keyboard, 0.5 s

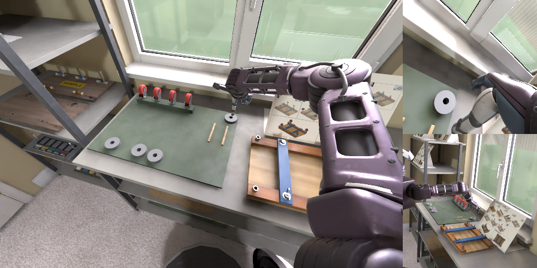R 156 457 549, 0 100 -2, 55 1 84, 76, tips 12 -5 104, 20 84 105, 6 84 106, -8 33 55, -18 32 50. Base. Head -15 49. Camera 559, 0 76 66, 100 0 0

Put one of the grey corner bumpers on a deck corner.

> a12 f11 w11 q2 x1
